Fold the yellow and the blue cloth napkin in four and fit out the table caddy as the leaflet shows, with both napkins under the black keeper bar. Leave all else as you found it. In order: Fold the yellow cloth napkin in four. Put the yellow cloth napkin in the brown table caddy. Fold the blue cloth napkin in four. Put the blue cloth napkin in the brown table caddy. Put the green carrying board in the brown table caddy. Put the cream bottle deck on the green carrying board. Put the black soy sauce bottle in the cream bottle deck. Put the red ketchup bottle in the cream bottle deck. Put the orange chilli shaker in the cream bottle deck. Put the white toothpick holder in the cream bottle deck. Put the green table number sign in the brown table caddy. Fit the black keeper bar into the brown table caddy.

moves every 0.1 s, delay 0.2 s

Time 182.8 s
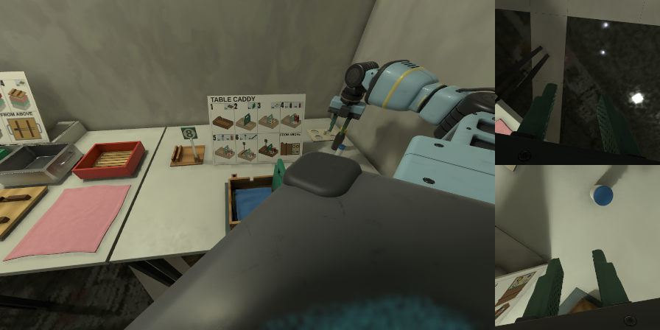C545 R591599400500600500585500448032e612545326 L395584221500600500430500428043e385548146 E455545

R504501511500486500500
R503501510500486500500
R504501510501486500500
R503501509501487500500
R503500508500489499500
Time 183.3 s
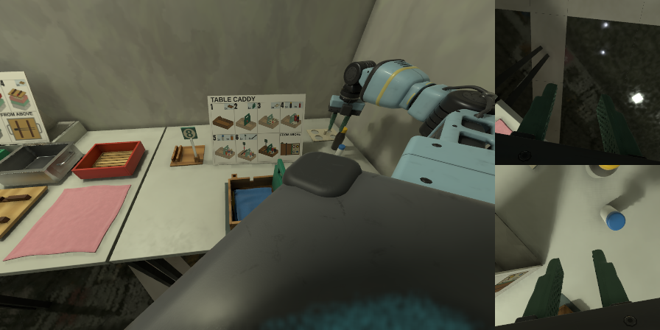C545 R592600406500600499596500472032e608545331 L395584221500600500430500428043e385548146 E455545

R502500507500492499500
R501501505500494500500
hold
hold
hold
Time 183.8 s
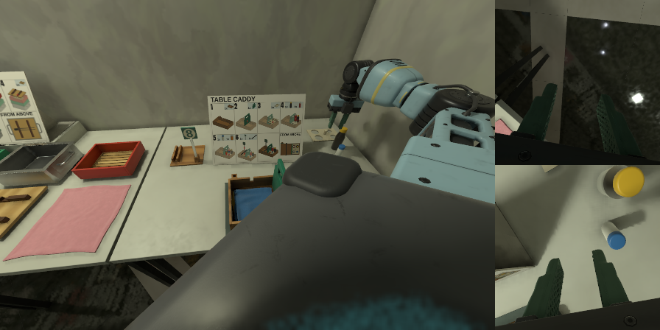C545 R593600409500600500599500489032e606546333 L395584221500600500430500428043e385548146 E455545

B501499500
B503494500
B505488500
B508482500
B511476501
B514471501
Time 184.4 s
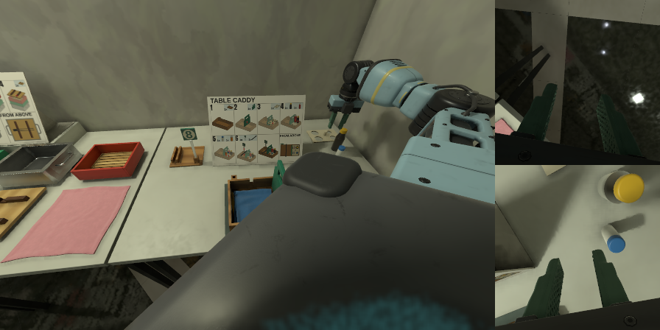C545 R593600409500600500599500489032e607546335 L395584221500600500430500428043e386548148 E455545

B515468501
B516467500
B516466501
B516466501
B516467501
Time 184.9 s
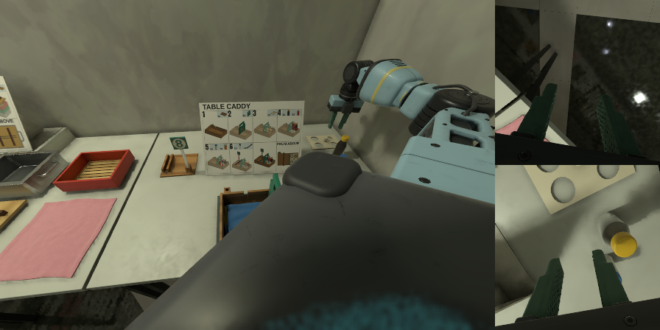C545 R593600409500600500599500489032e607546335 L395584221500600500430500428043e386548148 E455545

B514469500
B512473500
B510478500
B508484501
B505490501
